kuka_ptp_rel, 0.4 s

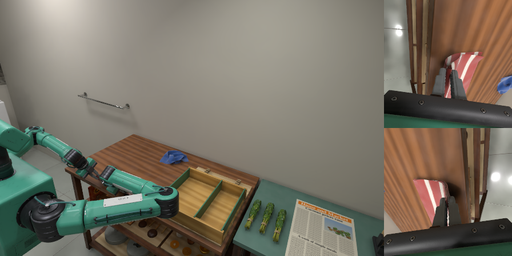R joints 91 47 -99 135 -125 75 1, 496 -133 59, 49 15 -86, -87 0 -50, 4. L joints 87 40 -94 133 -126 81 4, 496 91 59, 49 -14 -86, 87 0 50, 11. Torso joints 537. Base. Camera -189 -933 912, 80 44 -41, 50 -86 5

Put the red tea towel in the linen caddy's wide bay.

R: PTP_REL {A1 4.47, A2 -0.78, A3 4.38, A4 -6.95, A5 17.57, A6 1.20, A7 -8.57}
R: GRIP(2.9)
L: PTP_REL {A1 4.87, A2 -0.62, A3 3.99, A4 -7.05, A5 16.79, A6 0.31, A7 -7.71}
L: GRIP(5.8)
SET_torso({t1 -1.9})
